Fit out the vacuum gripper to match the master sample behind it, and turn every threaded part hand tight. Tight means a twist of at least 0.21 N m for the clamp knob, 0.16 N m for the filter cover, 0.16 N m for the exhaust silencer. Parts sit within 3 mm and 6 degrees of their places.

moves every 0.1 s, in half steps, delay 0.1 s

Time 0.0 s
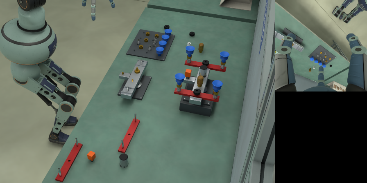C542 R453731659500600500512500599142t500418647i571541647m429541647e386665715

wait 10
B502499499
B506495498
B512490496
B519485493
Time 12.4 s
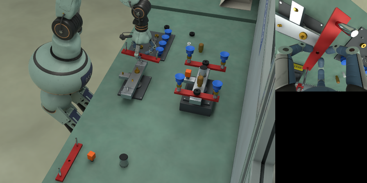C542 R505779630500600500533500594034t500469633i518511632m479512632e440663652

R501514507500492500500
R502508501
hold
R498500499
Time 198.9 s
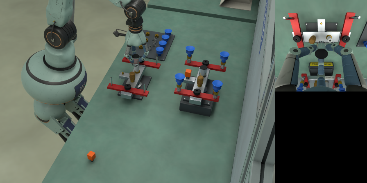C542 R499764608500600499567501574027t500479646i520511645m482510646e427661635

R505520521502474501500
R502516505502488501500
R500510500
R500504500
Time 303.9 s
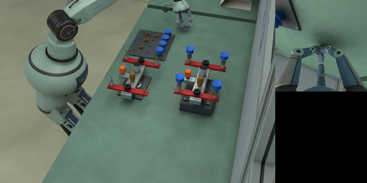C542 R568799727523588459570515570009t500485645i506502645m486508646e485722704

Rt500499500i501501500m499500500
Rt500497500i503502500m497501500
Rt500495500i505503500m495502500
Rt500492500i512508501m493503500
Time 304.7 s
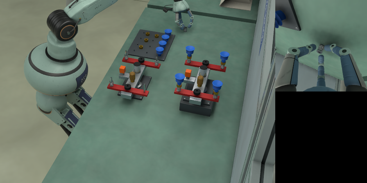C542 R568799727523588459570515570030t500476646i518510646m479512646e485722704

R501494498
R500490500
R500484500
R501472498
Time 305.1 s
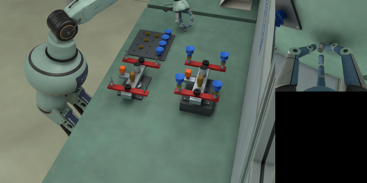C542 R568798727523588459569515570030t500477646i520511647m479512646e485721704

R502466496502500501500
R503476495511500506500
R506490492521500511500
R508498489529500518500
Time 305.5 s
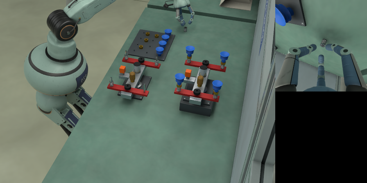C542 R568792726521591464569513571030t500477646i520511647m479512646e485718700

R508500489536500521500
R508498489537500519500
R508498489535500519500
R507500490528500515500
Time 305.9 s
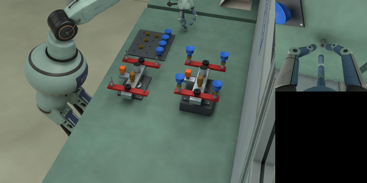C542 R570792725506599489568504573030t500477646i520511647m479512646e490718692

R506502492518500509500
R505500494509500505500
R502500496
hold
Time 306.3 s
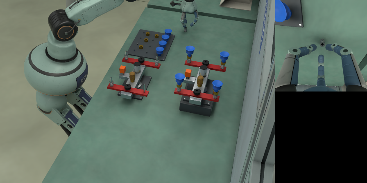C542 R571792723500600500568500574030t500477646i520511647m479512646e491720689

R501500498
hold
hold
R495512506t500498500i502501500m499501500
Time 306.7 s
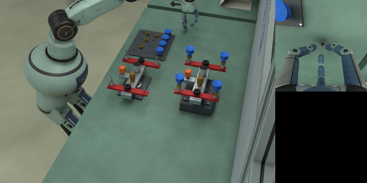C542 R571792723500600500568500574030t500477646i520511647m479512646e491720689

R488524510
R491526509
R495524504
R499522502
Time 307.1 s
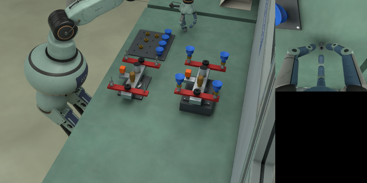C542 R569797725500600500568500574034t500475646i522512647m479513646e491720689

R500520500
R500514500
R500508500
hold
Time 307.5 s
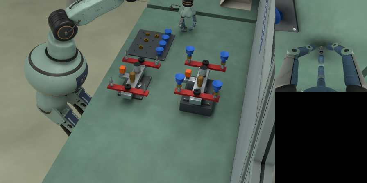C542 R569801725500600500568500574034t500475646i522512647m478513646e491721690

hold
hold
R500502500t500504500i495498500m504497500
hold
Rt500504500
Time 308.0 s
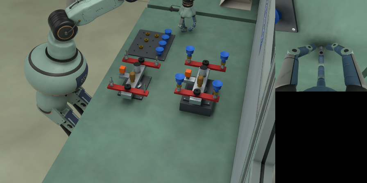C542 R569801725500600500568500574028t500477646i519511647m481511647e491721690

Rt500504500i495497500m504498500
Rt500504500i496497500m504498500
Rt500504500i496497500m504498500
Rt500504500i495497500m504498500
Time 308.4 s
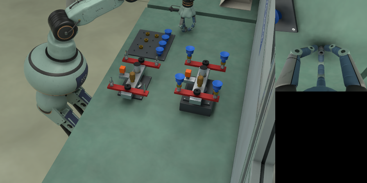C542 R569801725500600500568500574018t500482646i514508647m485509647e491721690

Rt500504500i495497500m504498500
Rt500504500i495497500m504497500
R502502501t500502499i496498498m504498498
Rt500507496i490494493m510494494
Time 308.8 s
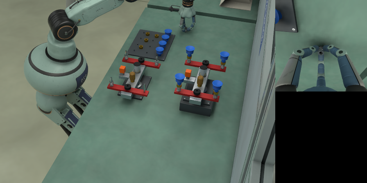C542 R569801725500600500568500574014t500484647i512507648m487507647e492721690

R500502500t500512493i484491489m515492490
R500496500t500511495i486492491m513493492
R499490497t500508496i488494493m510495494
R495480488500498500500m510495495
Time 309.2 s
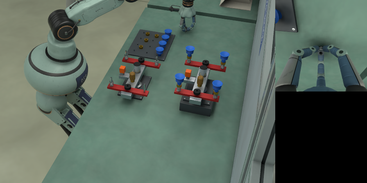C542 R569800725500600500568500574012t500485646i512507646m488506646e491721689

R489472474
R480464451i489493494
R469462430
R462462413t500508496i488492493m512495494
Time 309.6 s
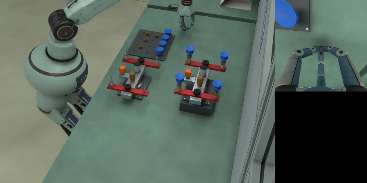C542 R565793715500600500567500574012t500485646i511507646m487507646e487707683

R458460399499498502500
R456462394t500510496i486491492m513494493
R454464393t500511495i485490491m515493492
R454464393499498502500i484490490m515492491
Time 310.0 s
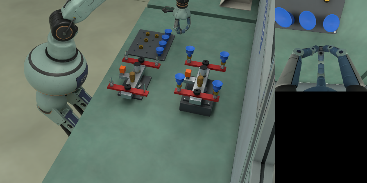C542 R557786694500600500566500575012t500485646i512507646m488507646e480694673

R455466395t500511494
R454468393499498502500m515493491
R453470392
R453472392499498502500
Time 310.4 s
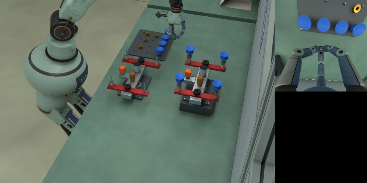C542 R547779671500600501565499576011t500485646i512506646m488506646e470681661

R455472391
R457474392499498502500
R455474391
R456476394497498501500
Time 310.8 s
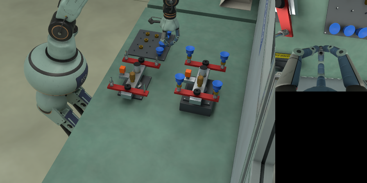C542 R536772643500600501564499577011t500485646i512506646m488507646e457673650

R457476392
R455478391499498502500
R454478390
R454480393
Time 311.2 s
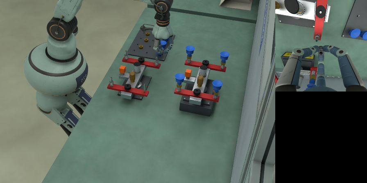C542 R526767619500600501563499578011t500485646i512506646m488507646e451670644

R453482392497498501500
R453486392
R454488393
R454492390
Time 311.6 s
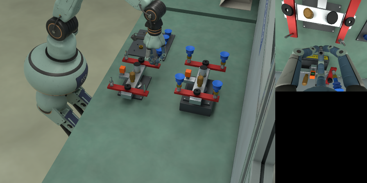C542 R516764595500600501562500578011t500485646i512506647m488507646e448670638

R454498393499498502500
R463508411
R471518431
R483522459
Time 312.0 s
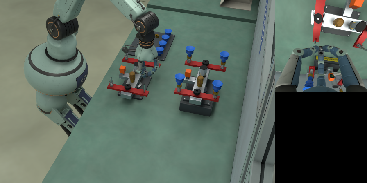C542 R508765575500600501562500579011t500485646i512506647m488507646e449672630

R492522480t500509496i485492491m512495494
R498516495t500507497i488493493m510497496
R500508500
R502504501498500499500m510496495
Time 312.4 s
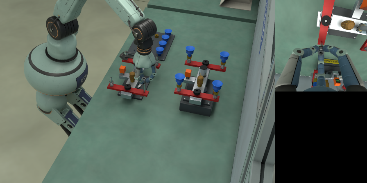C542 R507769572499600500562500579012t500485646i512506647m488507646e449673629

hold
hold
R500500500
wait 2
R502504501
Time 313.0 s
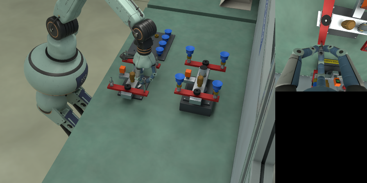C542 R507769572500600500562500579012t500485646i512506647m488507646e449673629

R504506502
R501508503
R501508503
R502508501
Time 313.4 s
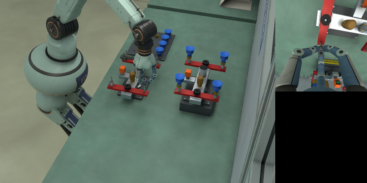C542 R507771573500600500562500579012t500485646i512506647m488507646e450674629

R500508500
hold
R500502500
hold
hold
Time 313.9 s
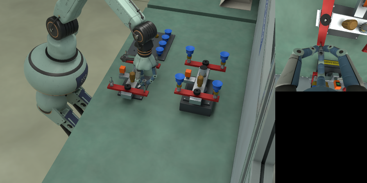C542 R507772573500600500562500579012t500485646i512506647m488507646e450674628

hold
R500510500
R500520500
R500526500
R500528500
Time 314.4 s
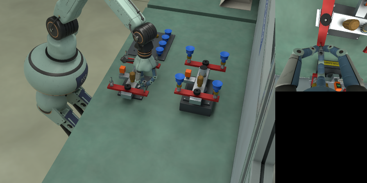C542 R508774573500600500562500579012t500485646i512506647m488507646e451674628

R500528500
R500526500
R500522500
R500518500
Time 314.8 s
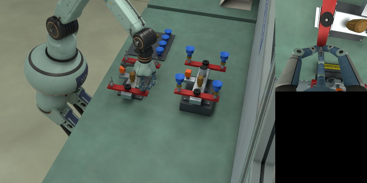C542 R508781573500600500562500579012t500485646i512506647m488507646e453676626

R500512500
R500506500
hold
hold
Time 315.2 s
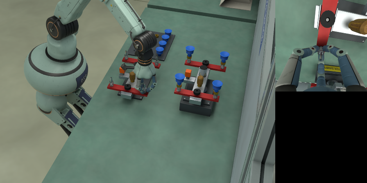C542 R508783573500600500562500579012t500485646i512506647m488507646e453677625

Rt500504499i494497497m505497498
R500498500t500499500i499500500m501500500
R500490500t500498500i502501500m498501500
R500480500t500496500i503502500m497502500
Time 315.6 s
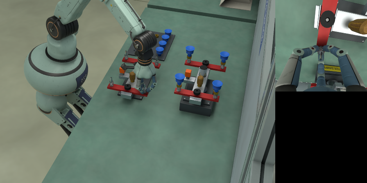C542 R508782573500600500562500579014t500484647i513507647m487507647e453677626

R500464500t500490499i510506499m491506499
R500450504t500490500i510506500m491506500
R500446530500502500500t500494500i507505500m493504500
R500450561502506501500i503502500
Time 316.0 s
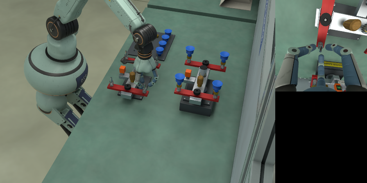C542 R508772576500600500562500578035t500474646i522513647m478513646e450673630

R498464594502510501500
R498484616500514500500
R496496624500516500500
R498502625502518501500
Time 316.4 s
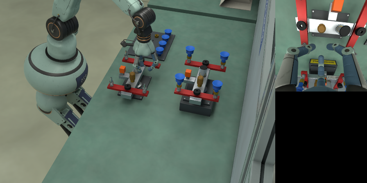C542 R507767596500600499569501573036t500474646i523513646m477513646e444668639

R499508623502520501500
R501514624503520499500
R501518624503520499500
R501520624503522499500
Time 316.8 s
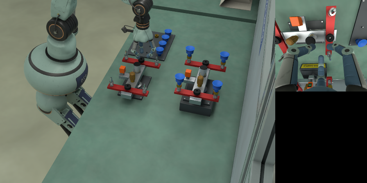C542 R506770627500600499580501560036t500474646i523513646m477513646e435663650

R500524622503524499500
R498528621502524501500
R499532619502522501500
R499536619504520500500
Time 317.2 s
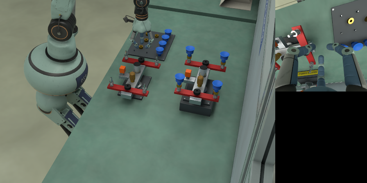C542 R505776653500600498589501545036t500474646i523513646m477513646e435663653

R500544617504520500500
R503550612503518499500
R501552589503516499500
R500548561503514499500
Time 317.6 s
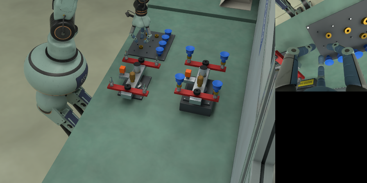C542 R505786676500600499595500532036t500474646i523513646m477513646e443665658

R500540534503510499500
R501528516
R499516506502502501500
R499508502
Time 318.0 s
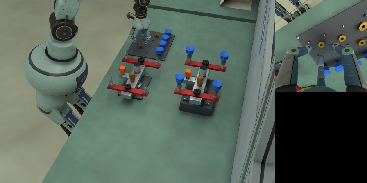C542 R505792681500600500596500528036t500474646i523513646m477513646e447667660

hold
hold
hold
R500508500
R499516502
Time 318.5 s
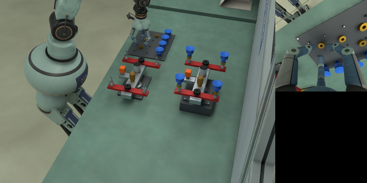C542 R505793681500600500596500528036t500474646i523513646m477513646e449668661

R499520502
R499520502
R499520502
R500518500
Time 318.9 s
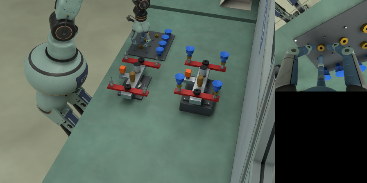C542 R505797682499600500596501528036t500474646i523513646m477513646e452669662

R502514501
hold
R500502500
hold
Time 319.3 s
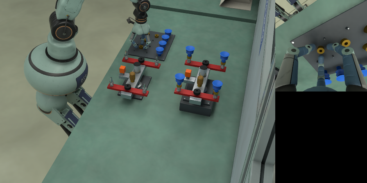C542 R505800682500600500596500528036t500474646i523513646m477513646e453670662

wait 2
R500502500t500504500i496498500m504498500
R498502499
Rt500504500i496498500m504498500
R500500500t500504500i496498500m504498500
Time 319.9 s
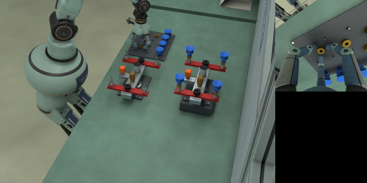C542 R505800682500600500596500528028t500478646i519511646m481511646e453670662

Rt500504500i496498500m504498500
Rt500504500i496498500m504498500
Rt500504500i496497500m504497500
Rt500504500i496497500m504497500
